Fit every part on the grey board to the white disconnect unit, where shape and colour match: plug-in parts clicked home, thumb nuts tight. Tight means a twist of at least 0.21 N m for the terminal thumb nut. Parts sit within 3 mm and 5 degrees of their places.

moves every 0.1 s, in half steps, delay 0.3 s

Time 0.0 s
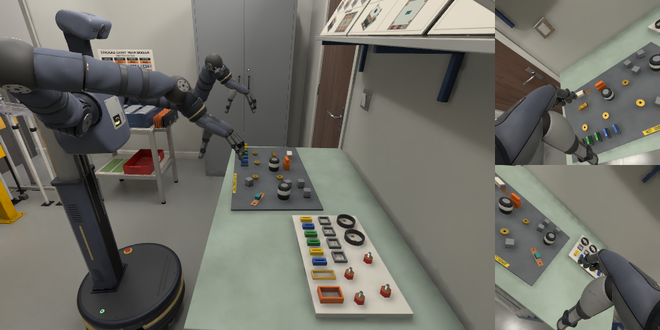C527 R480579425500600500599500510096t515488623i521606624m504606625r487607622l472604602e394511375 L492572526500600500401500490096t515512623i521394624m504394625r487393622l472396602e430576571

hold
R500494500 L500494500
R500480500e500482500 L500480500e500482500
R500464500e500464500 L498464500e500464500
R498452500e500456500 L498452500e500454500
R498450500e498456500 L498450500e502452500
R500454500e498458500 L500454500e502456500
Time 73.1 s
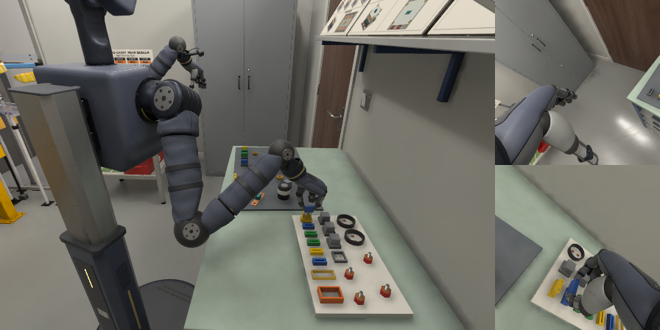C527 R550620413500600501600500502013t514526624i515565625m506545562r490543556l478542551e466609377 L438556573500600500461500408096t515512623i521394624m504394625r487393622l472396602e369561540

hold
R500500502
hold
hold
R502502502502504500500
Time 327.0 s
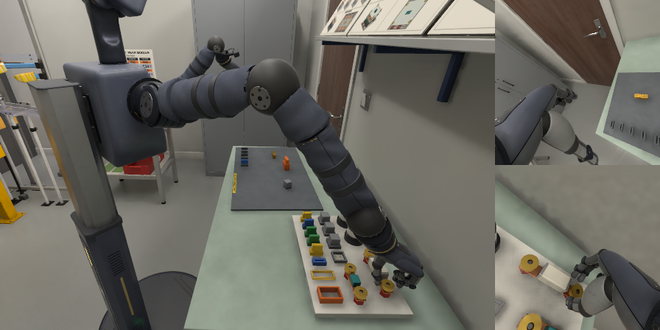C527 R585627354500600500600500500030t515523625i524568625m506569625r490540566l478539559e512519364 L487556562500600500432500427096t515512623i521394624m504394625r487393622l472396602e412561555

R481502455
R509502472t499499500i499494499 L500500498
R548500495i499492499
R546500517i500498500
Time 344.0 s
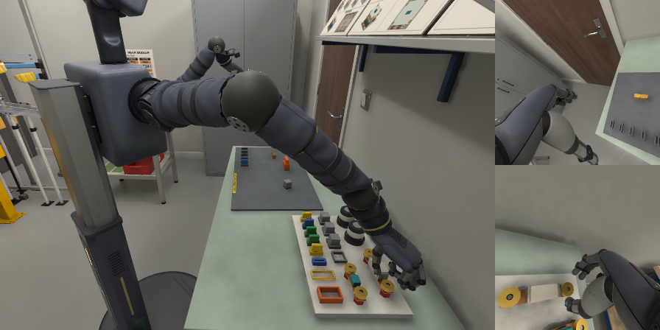C527 R584621352500600500583500444040t515519624i524575625m506574625r490540566l478540559e502522352 L488556562500600500432500427096t515512623i521394624m504394625r487393622l472396602e412561555

Rt501481497i494516496m501488465
Rm501498481
Rm501500492
Rm500500497
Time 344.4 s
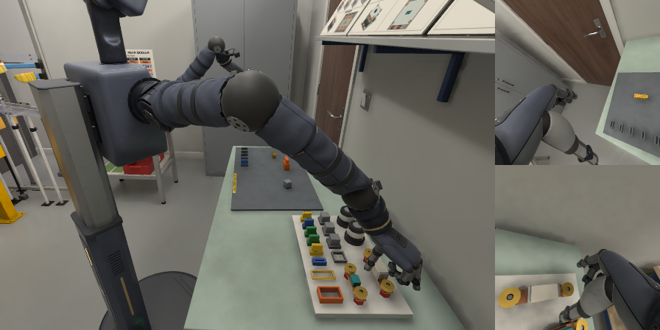C527 R584621352500600500583500444062t515495625i519599626m505544587r490540566l478539560e502522352 L488556562500600500432500427096t515512623i521394624m504394625r487393622l472396602e412561555

hold
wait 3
R496484519500494500500t499506501i499499500
R490470541500484500500t499516501i499490500
R485470566500474500500t500516501i500490500
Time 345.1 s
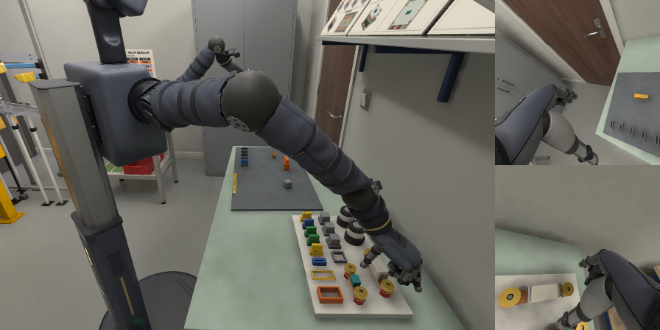C527 R584621352500600500583500444069t516488623i515601625m506544574r490540566l478539560e502522352 L488556562500600500432500427096t515512623i521394624m504394625r487393622l472396602e412561555

R478482586500468500500t500513500
R478490594500464500500t500511500i500491499
R478496596500462500500t500507500i500490500
R480498596502462500500t500505500i500495500
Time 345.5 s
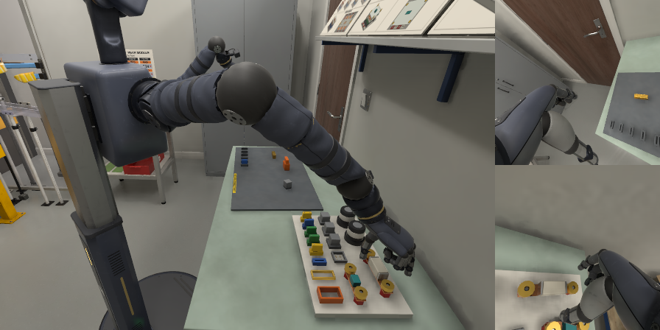C527 R582617360500600500589500454051t515502624i515592626m506544574r490540566l478539560e500518351 L488556562500600500432500427096t515512623i521394624m504394625r487393622l472396602e412561555

R478500596502464502500t500503500i500497500
R478498596500464502500t501512499i501490499m500500498r500500498l501501498
R476498596500462500500t500502500i500496500m500500499r500500499l501500500
R478498594502462500500t500498500i500501500m500500501r500500501
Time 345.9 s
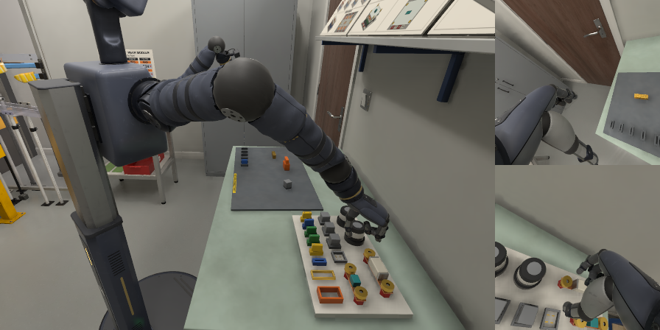C527 R577615381500600500598500481036t515512624i515582625m506544574r490540566l478539560e500517351 L488556562500600500432500427096t515512623i521394624m504394625r487393622l472396602e412561555

R478498594502464500500m500500501r500500501l500500501
R478498596500464500500
R478498596500462500500
R478498596500462500500
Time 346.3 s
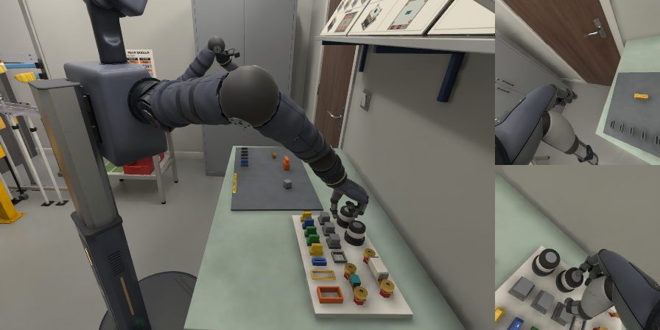C527 R573615403500600500600500509029t515516624i515578625m506544574r490540566l479539559e502521352 L488556562500600500432500427096t515512623i521394624m504394625r487393622l472396602e412561555

R478498596500464500500
R478498594502464502500
R478496594502464502500
R478496596500462500500
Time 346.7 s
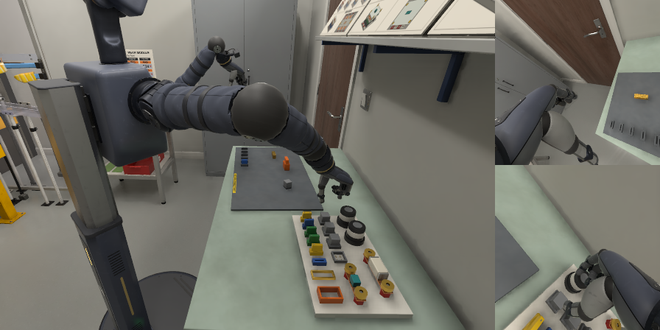C527 R568614424500600499593500537034t515513624i515580625m506544574r490540566l479539560e507528355 L488556562500600500432500427096t515512623i521394624m504394625r487393622l472396602e412561555

R478498596500462500500
R478498594500464500500
R478498594502464500500e527562552
R478498596502462500500e525556556
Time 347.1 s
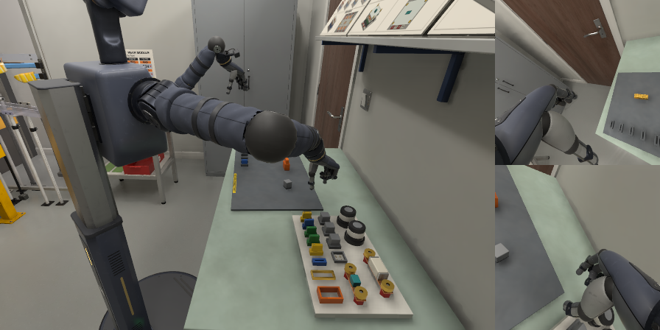C527 R563614445500600500579500561034t515513624i515580625m506544574r490540566l479539560e512541360 L488556562500600500432500427096t515512623i521394624m504394625r487393622l472396602e412561555

R478496596500462500500e525554566
R478498596500464500500e525550573
R478498596500464498500
R478498594500464498500
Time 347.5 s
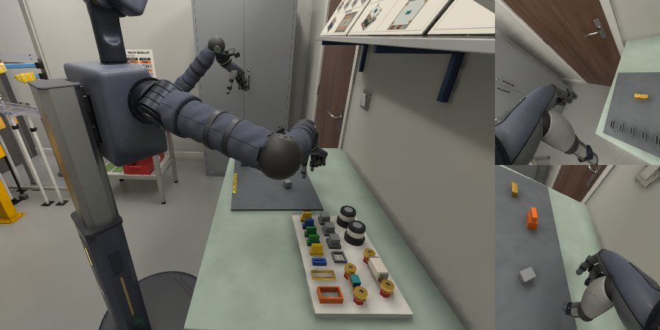C527 R558613466500600500558500581034t515513624i515580625m506544574r490540566l479539560e518555371 L488556562500600500432500427096t515512623i521394624m504394625r487393622l472396602e412561555

R478496594502464500500
R478498596502462500500
R478500596500462500500
R478506594500464500500
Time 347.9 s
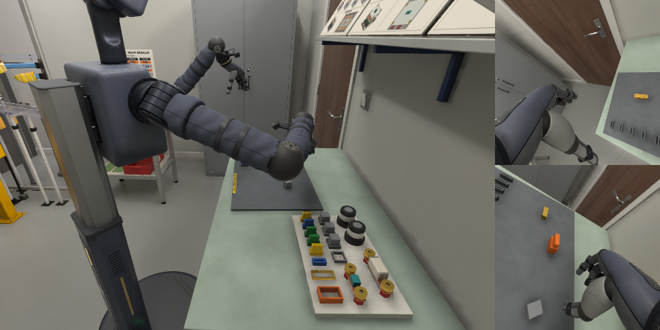C527 R553613487500600499534501594034t515513624i515580625m506544574r490540566l479539560e523566388 L488556562500600500432500427096t515512623i521394624m504394625r487393622l472396602e412561555

R479516588502466500500
R484530564502476500500
R491536536500486500500
R496524513
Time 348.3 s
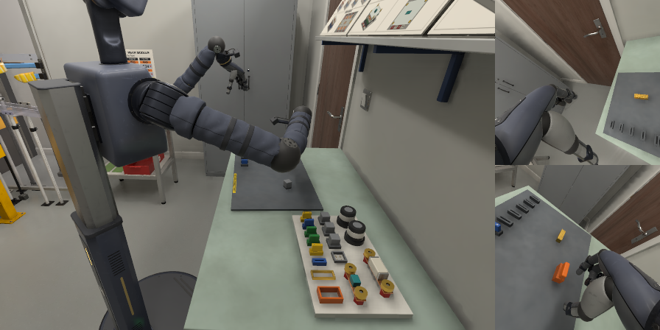C527 R549613508500600500505500600034t515513624i515580625m506544574r490540566l479539560e525571410 L488556562500600500432500427096t515512623i521394624m504394625r487393622l472396602e412561555

hold
hold
hold
R500514500
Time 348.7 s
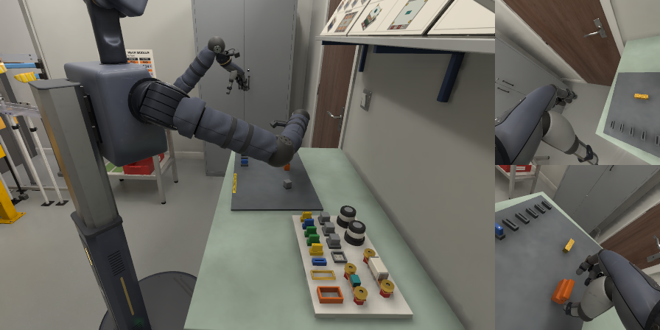C527 R546619518499600499492501600034t515513624i515580625m506544574r490540566l479539560e523574421 L488557562500600500432500427096t515512623i521394624m504394625r487393622l472396602e412561555

R498530500500502500500
R498534500
R500528500
R500518500
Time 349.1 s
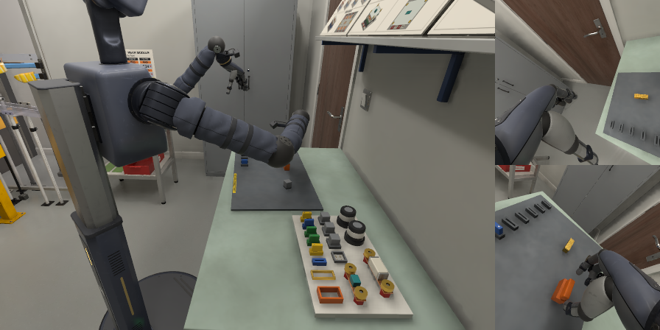C527 R546620518500600500493500600034t515513624i515580625m506544574r490540566l479539560e523574420 L488556562500600500432500427096t515512623i521394624m504394625r487393622l472396602e412561555

hold
hold
hold
Rt500506500i500495500
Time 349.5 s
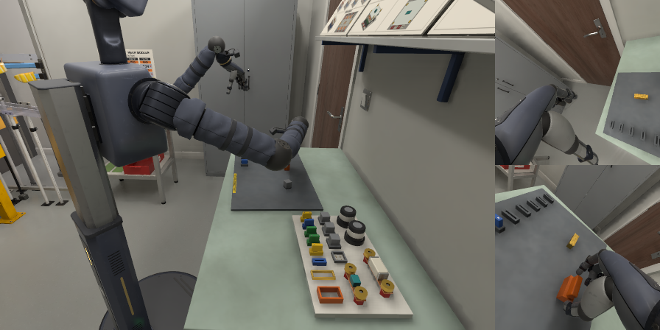C527 R546627518499600500494500600034t515513624i515580625m506544574r490540566l479539560e522577421 L488556562500600500432500427096t515512623i521394624m504394625r487393622l472396602e412561555

hold
Ri500495500
Rt500504500i500495500
Rt500503500i500495500
Rt500503500i500496500
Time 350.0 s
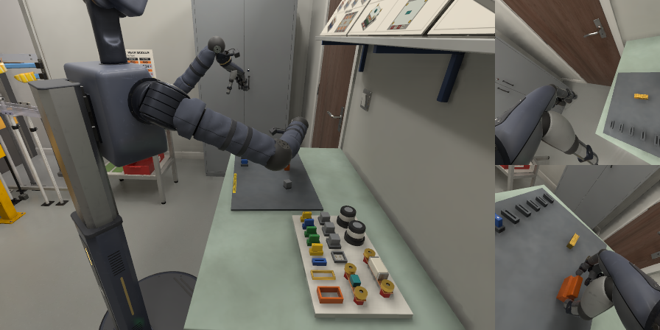C527 R546627518500600500494500600028t515517624i515577625m506544574r490540566l479539560e522577421 L488556562500600500432500427096t515512623i521394624m504394625r487393622l472396602e412561555

Rt500499500i499500500
Rt500506499i500494499m500500499r500500499l500500499
Rt500512498i501488498m500500497r500500497l500500497
Rt501517496i502483496l501500497
Rm500500497r500500497
Rt501517496i502483496m500500497r500500497l501501498
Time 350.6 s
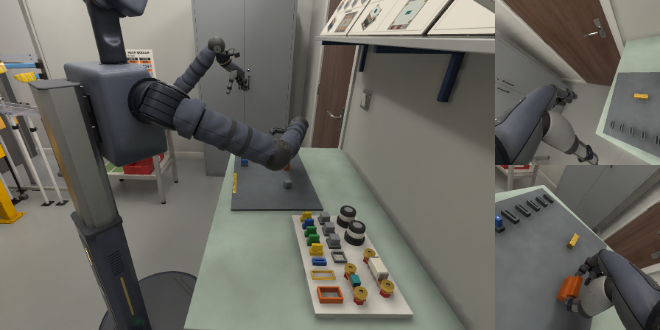C527 R546627518500600500494500600023t515520624i515573625m506544574r490540566l479539559e522577421 L488556562500600500432500427096t515512623i521394624m504394625r487393622l472396602e412561555

Rm500500497l500500498
Rm500500497r500500497l500500498
Rm500500497r500500497l500500498
hold
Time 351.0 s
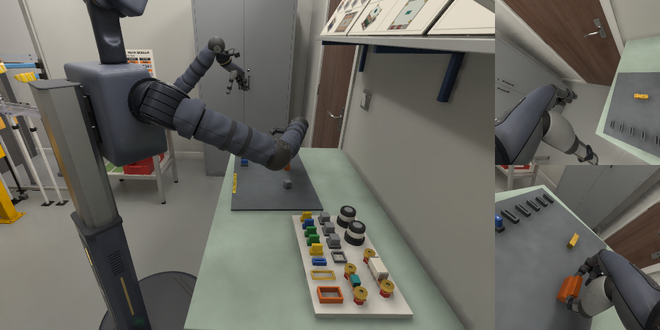C527 R546627518500600500494500600021t515522624i515571625m506544570r490540562l479539556e522577421 L488556562500600500432500427096t515512623i521394624m504394625r487393622l472396602e412561555

Rm500500497r500501497l500501498
hold
hold
Rt502517497m500501498r499501499l500501499
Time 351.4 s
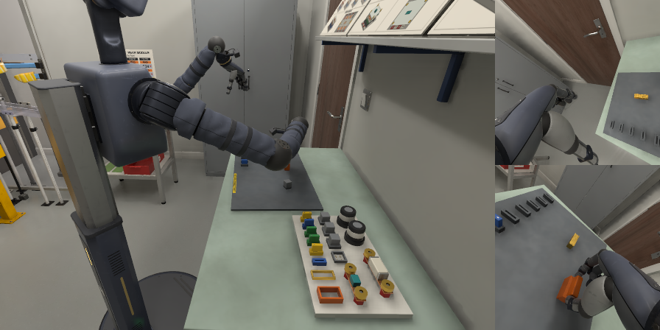C527 R546627518500600500494500600021t515522624i515571625m506544566r490540559l479540553e522577421 L488556562500600500432500427096t515512623i521394624m504394625r487393622l472396602e412561555

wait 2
R500478498r500502499
R500458500
R500452500
R498458498
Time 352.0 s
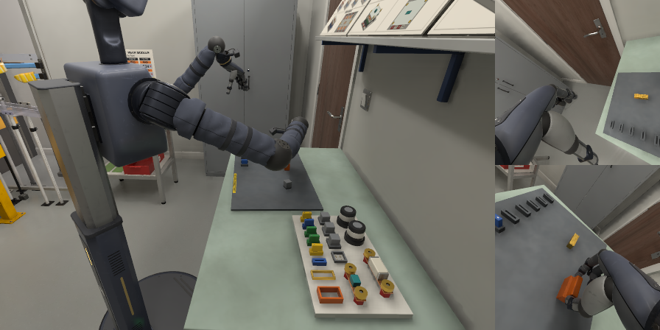C527 R546625518500600500493500600021t515522624i515571625m506545563r490542556l478541551e522576421 L488557562500600500432500427096t515512623i521394624m504394625r487393622l472396602e412561555

R500474500
hold
hold
hold
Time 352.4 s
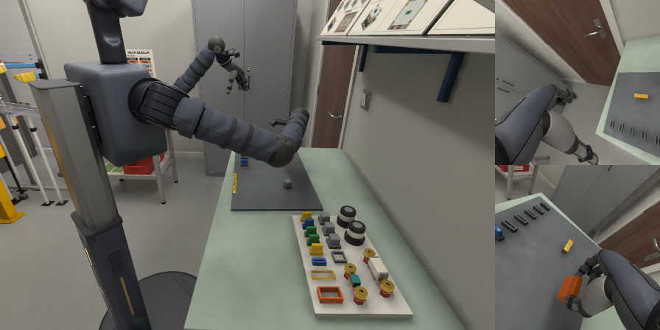C527 R546617518500600500494500600021t515522624i515571625m506545563r490543556l478541551e523573420 L488556562500600500432500427096t515512623i521394624m504394625r487393622l472396602e412561555

hold
Re494510501
Re485526507
Re480536510
Re478536513
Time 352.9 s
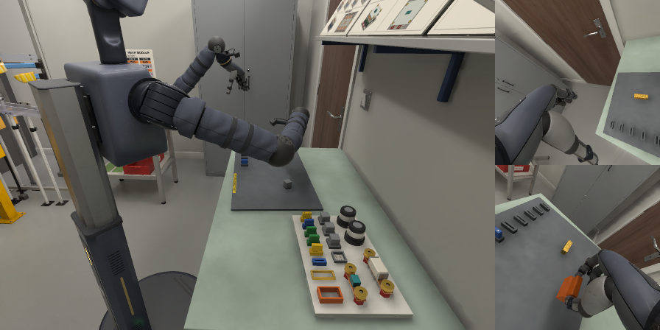C527 R546617518500600500494500600021t515522624i515571625m506545563r490543556l478541551e523573420 L488556562500600500432500427096t515512623i521394624m504394625r487393622l472396602e412561555

Re477536517
Re473536520
Re475532519
hold
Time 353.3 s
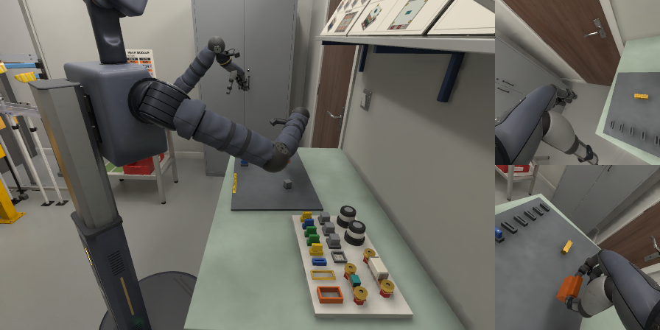C527 R546617518499600500494500600021t515522624i515571625m506545563r490543556l478541551e520580423 L488557562500600500432500427096t515512623i521394624m504394625r487393622l472396602e412561555

hold
hold
R501496473500508498500
R501494445500516498500
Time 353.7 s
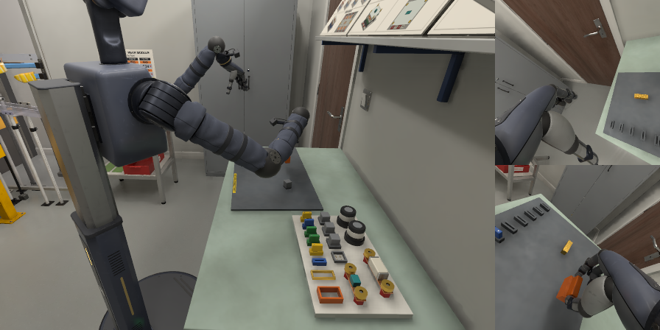C527 R546617518499600500494500600021t516522624i515571625m506545563r490543556l478541551e515586426 L488557562500600500432500427096t515512623i521394624m504394625r487393622l472396602e412561555

R502494418500522500500
R501492400500526502500
R501492394500528502500
R501494394500530500500e483500395
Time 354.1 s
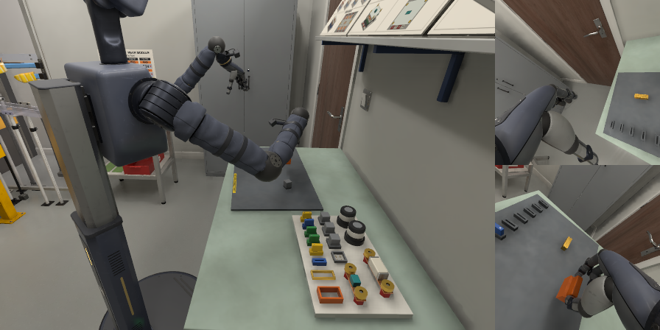C527 R546616513500600499500501600021t516522624i515571625m506545563r490543556l478541551e515587420 L488557563500600500432500427096t515512623i521394624m504394625r487393622l472396602e412561555

R501494394498530500500
R502494396498528502500t500517496
R504494395498528502500
R503494393498530500500
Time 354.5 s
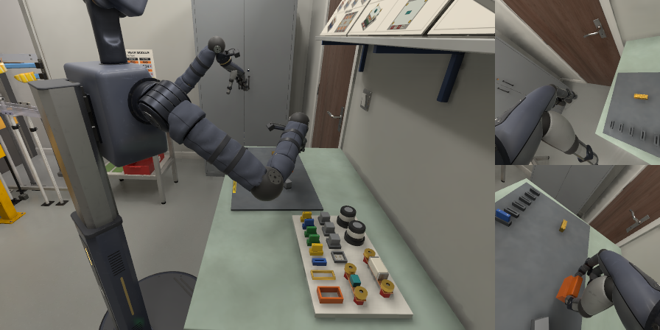C527 R547615490500600500521500598021t516522624i515571625m506545563r490543556l478541551e513588396 L488556562500600500432500427096t515512623i521394624m504394625r487393622l472396602e412561555

R503492393500530500500e461462404
R502492396500528500500e452468414
R500492396498528502500e443484426
R502494396498528502500
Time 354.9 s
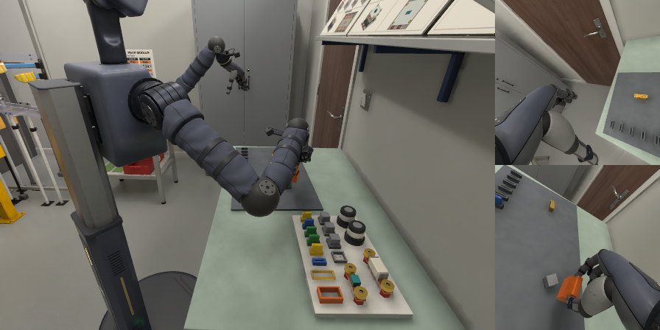C527 R547613466500600500542500591021t515522624i515571625m506545563r490543556l478541551e507582373 L488556562500600500432500427096t515512623i521394624m504394625r487393622l472396602e412561555

R503494393498530500500
R503494391498530500500
R503496391498530502500
R503496391498530502500
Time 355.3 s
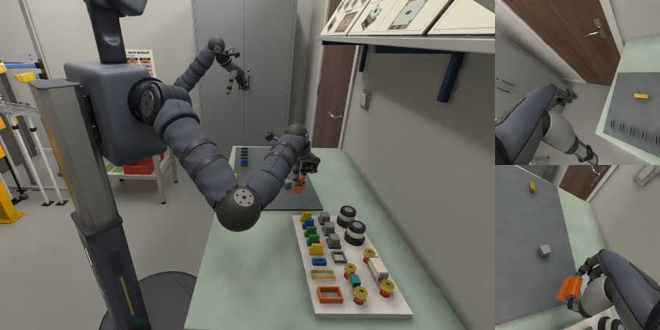C527 R548612444499600501561500580021t515522624i515571625m506545563r490543556l478541551e494579356 L488556562500600500432500427096t515512623i521394624m504394625r487393622l472396602e412561555

R503496391498530500500
R503496391498530500500
R503496393498530502500
R503496393498530502500
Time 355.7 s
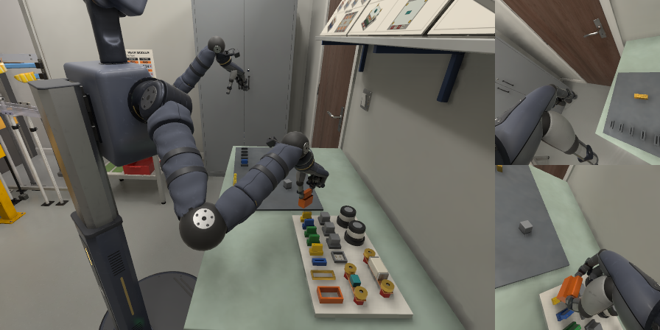C527 R549610417499600501579500561021t515522624i515571625m506545563r490543556l478541551e473585348 L488556562500600500432500427096t515512623i521394624m504394625r487393622l472396602e412561555

R501496392498530502500
R501494392498530500500
R501494394498530500500
R502494396498528500500
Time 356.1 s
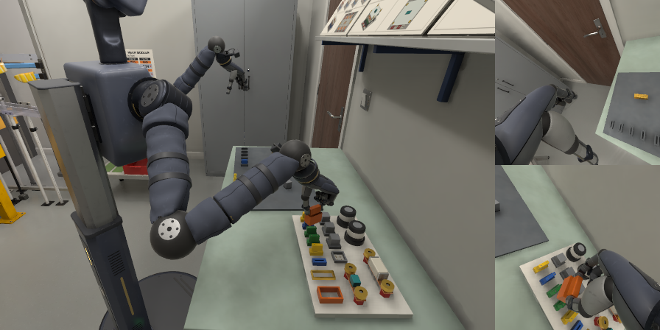C527 R549608393499600501591501542021t515522624i515571625m506545563r490543556l478541551e461587346 L488556562500600500432500427096t515512623i521394624m504394625r487393622l472396602e412561555

R502498396500528500500
R502504398500528500500
R502522406498526502500t502517496
R503540420498522500500
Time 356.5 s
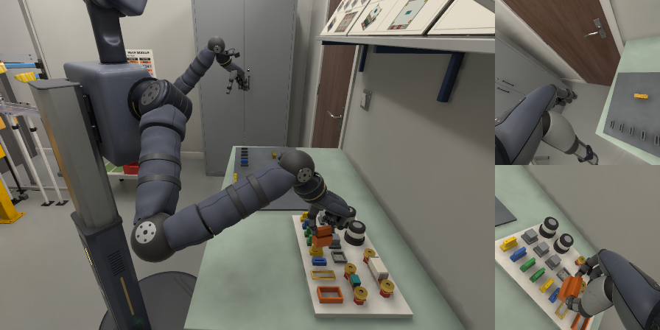C527 R550607370499600500598501521021t514522624i515571625m506545563r490543556l478541551e454587345 L488556562500600500432500427096t515512623i521394624m504394625r487393622l472396602e412561555

R502548449498516500500
R500546478
R501528494
hold
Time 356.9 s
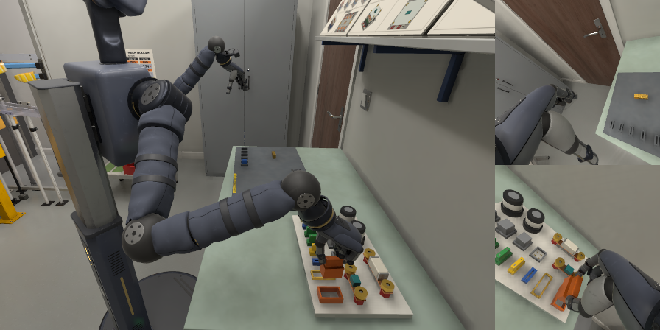C527 R550612352498600501600502504021t515522624i515571625m506545563r490543556l478541551e452588346 L488556562500600500432500427096t515512623i521394624m504394625r487393622l472396602e412561555

hold
hold
R496500503502502498500
R496504503501502496500
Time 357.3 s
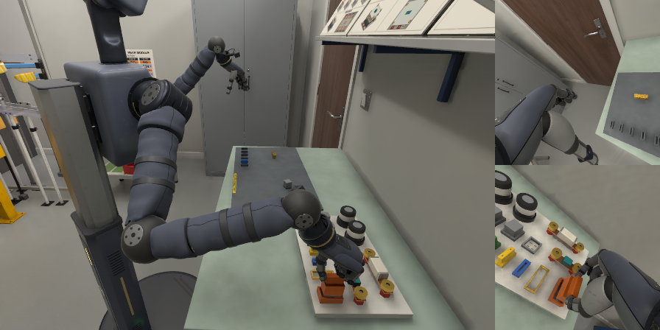C527 R550618349498600500600502501021t515522624i515571625m506545563r490543556l478541551e450590347 L488556562500600500432500427096t515512623i521394624m504394625r487393622l472396602e412561555

R498508502
R498512502
R498510500
hold
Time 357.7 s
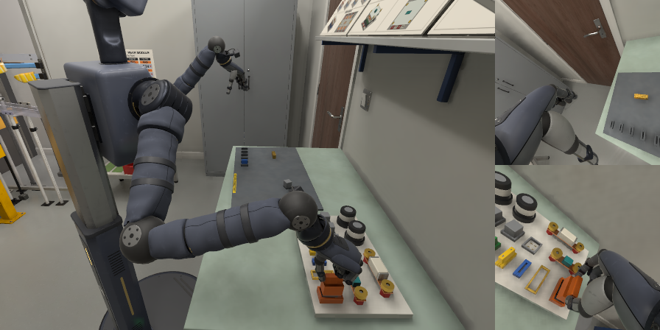C527 R550619350500600501600500500021t515522624i515571625m506545563r490543556l478541551e449591348 L488556562500600500432500427096t515512623i521394624m504394625r487393622l472396602e412561555

hold
hold
R500512500t503526492i504474492m500500501
R500526500t504534488i505467488
R500526500i505466487
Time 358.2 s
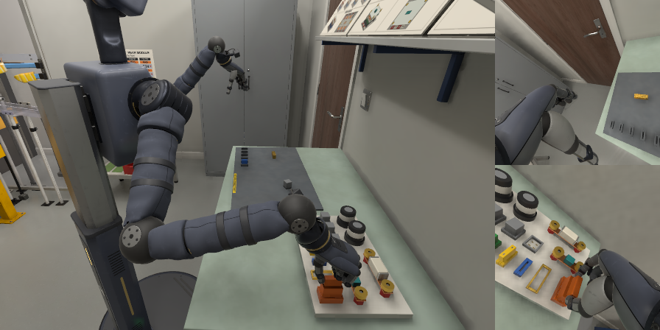C527 R550621350500600501600500501021t515522624i515571625m506545563r490543556l478541551e449591348 L488556562500600500432500427096t515512623i521394624m504394625r487393622l472396602e412561555

R500516500t504535487i504465486m500500499
R498514502
R500512502500500502500
R500506498
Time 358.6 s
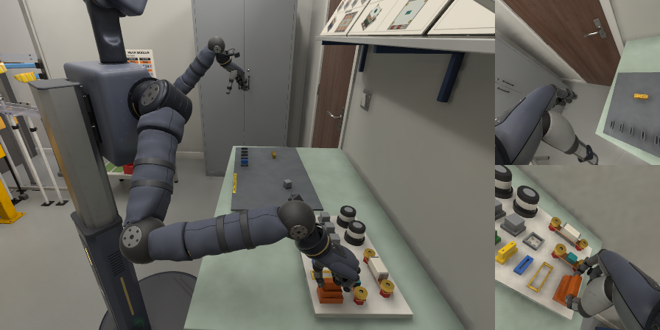C527 R550624349500600501600500500020t517523624i519571626m506545563r490543556l478541551e448592349 L488556562500600500432500427096t515512623i521394624m504394625r487393622l472396602e412561555

R500500498
R500496498
R500494498
hold
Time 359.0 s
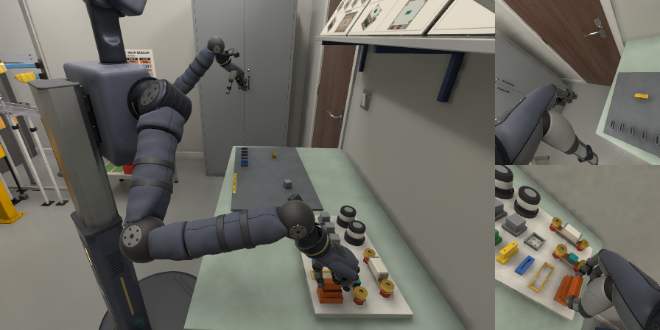C527 R550624350500600501600500501020t514523624i514571625m506545562r490543556l478541551e448592349 L487557563500600500432500427096t515512623i521394624m504394625r487393622l472396602e412561555

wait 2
R500498500t502519495i503482495
R500500500t499500500i500499500
Rt500499500i500502500
R500496500t500498500i500503500
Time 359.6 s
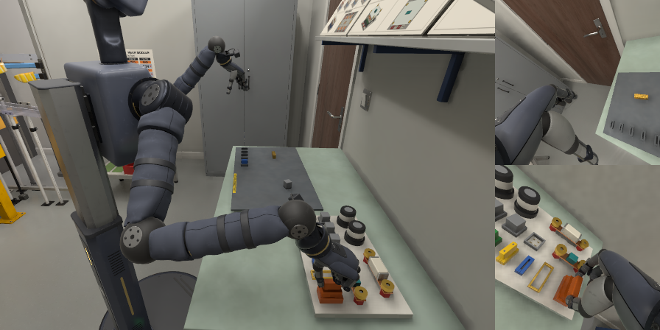C527 R550624350500600501600500501020t514522624i514571625m506545562r490543556l478541551e448592349 L488556562500600500432500427096t515512623i521394624m504394625r487393622l472396602e412561555

R500478512t500497500i500503500
R504460530500498500500t500492500i500507500m500499503r500499502l500499502
R508462562500494500500t501491500m500499507r500500504l500499504
R512476591500492500500t501495500i501503500m500498507r500499504l500499503
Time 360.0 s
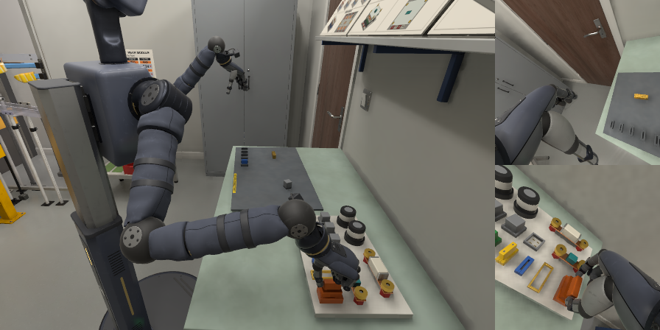C527 R550623350500600501600500500024t514520624i514574625m506545562r490543556l478541551e448592349 L488556562500600500432500427096t515512623i521394624m504394625r487393622l472396602e412561555

R515490605500490500500t501499500m500499507r500498506l501499505e531504504
R513502608500490500500t500502500m500500505r500498505e534504508
R513508608500490500500m500501504r500499504l501499504
R511510606500490500500r500500502l500500502
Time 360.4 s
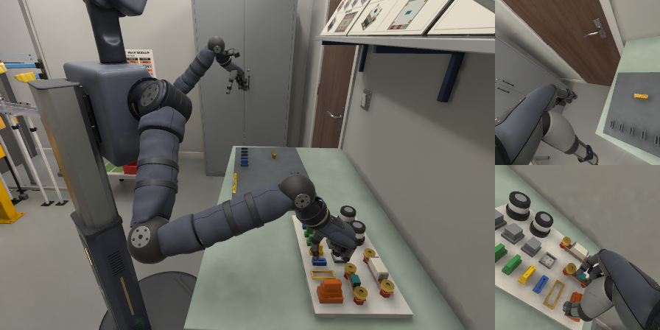C527 R552616365500600501600500505034t515512624i515580625m506543569r490542560l478540555e452592349 L488556562500600500432500427096t515512623i521394624m504394625r487393622l472396602e412561555

R507508607500490500500r500500502l500500501
R503508607500490500500
R499508608502490500500
R495508607502492500500
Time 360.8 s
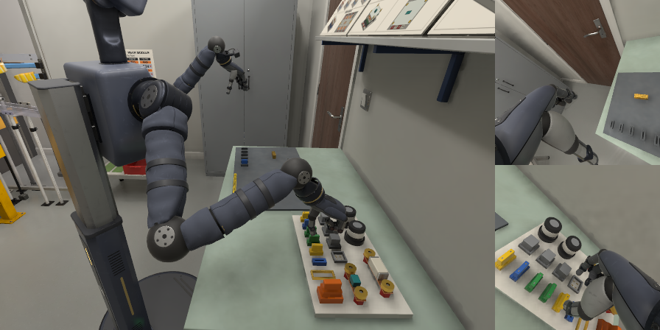C527 R555618389500600500599500512033t515514624i515579625m506544574r490541565l479539559e461593352 L488556562500600500432500427096t515512623i521394624m504394625r487393622l472396602e412561555

R490508606500492500500
R486508607500490500500
R484508607500490500500
R484508605500490500500
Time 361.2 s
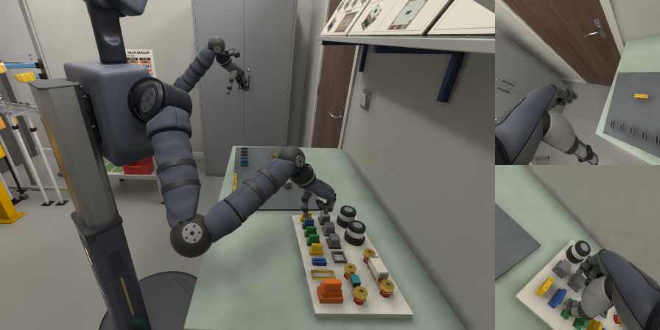C527 R554620413500600500598500519033t515514624i515579625m506544574r490540566l479539559e471596357 L488556562500600500432500427096t515512623i521394624m504394625r487393622l472396602e412561555

R482508605502490500500
R480508606502490500500
R478508606500490500500
R478508604500490500500
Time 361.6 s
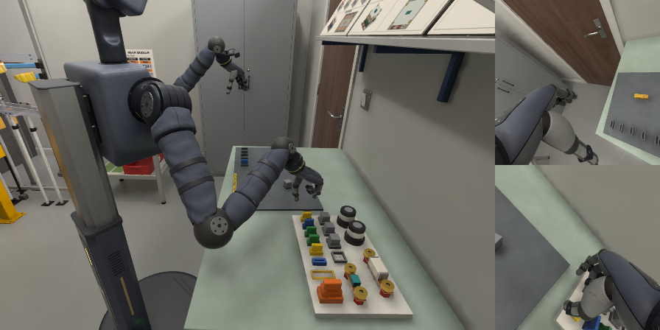C527 R551622436500600500596500527033t515514624i515579625m506544574r490540566l479539559e481599366 L488556562500600500432500427096t515512623i521394624m504394625r487393622l472396602e412561555

R476508605502490500500
R475508601502492500500
R479506582500492500500
R485504558500494500500
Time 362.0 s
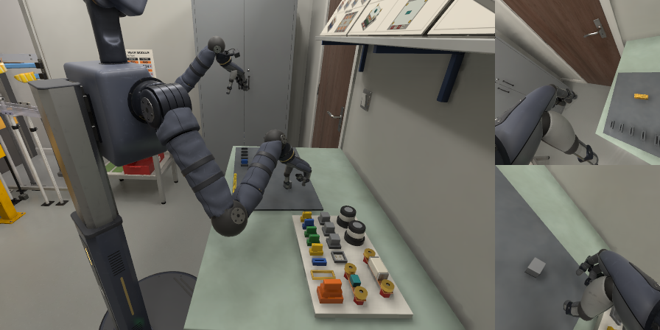C527 R546624460500600499594500534033t515514624i515579625m506544574r490540566l479539559e489604381 L488556562500600500432500427096t515512623i521394624m504394625r487393622l472396602e412561555

R491502528
hold
R500500498
hold
